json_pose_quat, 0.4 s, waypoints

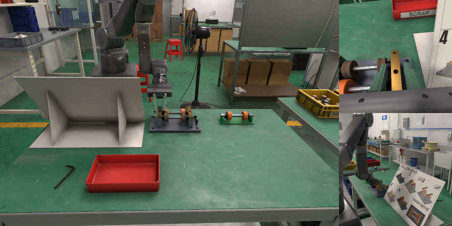R 491 226 79, 79 -8 -61, -11 -99 0, 30. Base. Camera 1335 141 504, -88 13 -46, 14 99 2
{"arm": {"position": [0.491, 0.226, 0.079], "rotation": [0.023, 0.896, -0.048, 0.441], "gripper": 0.030}, "base": [0.000, 0.000, 0.000]}

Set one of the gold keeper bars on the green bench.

{"arm": {"position": [0.490, 0.225, 0.080], "rotation": [0.026, 0.898, -0.046, 0.438], "gripper": 0.000}}
